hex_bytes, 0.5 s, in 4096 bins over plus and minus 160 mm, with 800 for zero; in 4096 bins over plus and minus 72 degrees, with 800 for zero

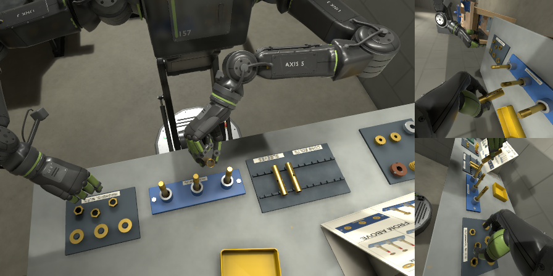R -303 664 213, 0 100 0, 96 0 -29, 34, tips 15 13 124, 15 80 126, 6 43 74, -10 40 66, -21 39 60. L 8 577 248, 20 74 -64, 96 -2 28, 6, tips 15 -32 124, 16 -60 125, 7 -45 63, -10 -43 56, -22 -42 51. Base. Camera 786, 1 88 47, 100 -1 0

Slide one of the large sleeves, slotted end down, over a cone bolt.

800800800800800800A6680080080080080080080080080080080080080080080083838E7CC7ED5CA7D6FFF800800800800800800800800800800800800800800800800800800
